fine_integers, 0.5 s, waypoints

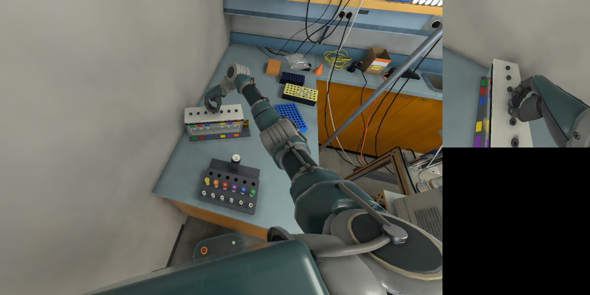R 696 -110 162, -9 1 -100, 60 80 -4, 19, tips 16 31 126, 23 67 125, 4 63 122, -10 41 66, -22 39 60. Base. Head -13 58. Camera 124 -18 736, 51 -11 -85, -22 -98 0
69646,-10981,16182,-9688,-28918,228,1868,1553,3101,12603,2280,6665,12501,414,6271,12179,-1017,4067,6594,-2169,3907,5957,0,0,0,-2207,10125

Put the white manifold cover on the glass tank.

69588,-11099,14761,-9700,-28895,289,403,1697,5579,11748,2185,5431,12113,475,5241,11704,-1022,4065,6535,-2124,3830,5887,0,17,-2,-2218,10121
